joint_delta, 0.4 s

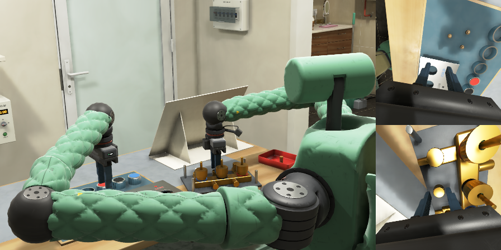R joints 102 64 -97 131 -84 90 -162, 579 -275 43, 0 0 -100, -74 67 0, 37. L joints 98 46 -86 112 99 -97 136, 708 169 123, 0 0 -100, 94 -35 0, 38. Torso joints 516. Camera -334 1214 737, 55 -79 -29, -83 -56 -3

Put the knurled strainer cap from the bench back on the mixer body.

R496501499501494496501500
